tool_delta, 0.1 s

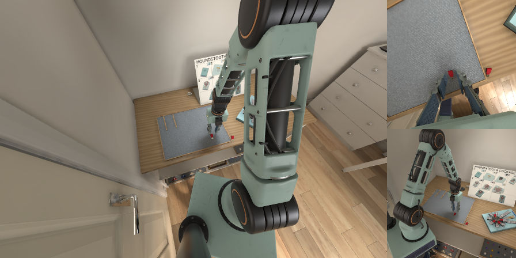R 118 666 392, 1 100 0, 99 -1 15, 29. Base. Camera 731, 0 86 52, 100 0 0

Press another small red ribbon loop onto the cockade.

R499498510501500500500 B500500500
